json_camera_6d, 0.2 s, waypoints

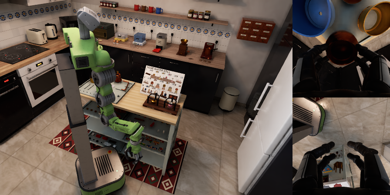R -90 407 1218, -12 85 51, 78 40 -49, 31, tips 18 -24 147, 18 23 146, -18 24 147, -18 -24 146. L -543 -339 2142, -11 76 64, -87 24 -43, 65, tips 19 42 146, 18 -39 147, -18 -39 146, -18 43 147. Base. Camera 1109, 6 -82 -58
{"right": {"position": [-0.090, 0.407, 1.218], "rotation": [0.617, -0.336, 0.711, 0.777, 0.399, -0.486], "gripper": 0.031, "thumb": [0.018, -0.024, 0.147], "index": [0.018, 0.023, 0.146], "middle": [-0.018, 0.024, 0.147], "ring": [-0.018, -0.024, 0.146]}, "left": {"position": [-0.543, -0.339, 2.142], "rotation": [0.479, 0.607, -0.635, -0.871, 0.241, -0.427], "gripper": 0.065, "thumb": [0.019, 0.042, 0.146], "index": [0.018, -0.039, 0.147], "middle": [-0.018, -0.039, 0.146], "ring": [-0.018, 0.043, 0.147]}, "base": [0.000, 0.000, 0.000]}

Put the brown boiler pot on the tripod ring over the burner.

{"right": {"position": [-0.090, 0.407, 1.218], "rotation": [0.617, -0.336, 0.711, 0.777, 0.400, -0.485], "gripper": 0.031, "thumb": [0.018, -0.023, 0.147], "index": [0.018, 0.023, 0.146], "middle": [-0.018, 0.024, 0.147], "ring": [-0.018, -0.024, 0.146]}, "left": {"position": [-0.535, -0.389, 2.106], "rotation": [0.479, 0.605, -0.636, -0.871, 0.240, -0.428], "gripper": 0.050, "thumb": [0.019, 0.024, 0.144], "index": [0.018, -0.008, 0.139], "middle": [-0.018, -0.007, 0.139], "ring": [-0.018, 0.007, 0.138]}, "base": [0.000, 0.000, 0.000]}
